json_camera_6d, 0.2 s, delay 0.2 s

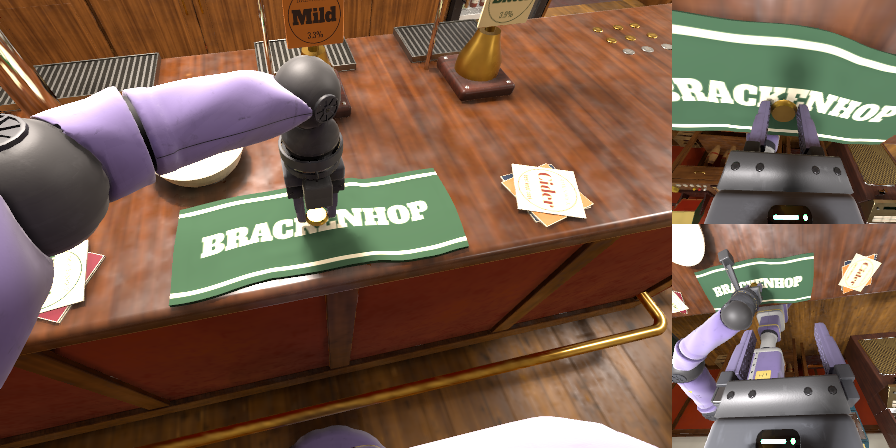R 70 -241 259, 0 58 82, 98 -17 12, 68. L -27 -19 471, 0 59 81, 98 -17 12, 31. Camera 407, 0 -58 -82
{"right": {"position": [0.070, -0.241, 0.259], "rotation": [-0.209, -0.798, 0.566, 0.978, -0.170, 0.121], "gripper": 0.068}, "left": {"position": [-0.027, -0.019, 0.471], "rotation": [-0.208, -0.793, 0.573, 0.978, -0.170, 0.120], "gripper": 0.031}}

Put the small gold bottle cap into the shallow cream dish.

{"right": {"position": [0.069, -0.241, 0.259], "rotation": [-0.209, -0.799, 0.564, 0.978, -0.171, 0.120], "gripper": 0.068}, "left": {"position": [-0.073, -0.069, 0.443], "rotation": [-0.208, -0.827, 0.522, 0.978, -0.175, 0.113], "gripper": 0.027}}
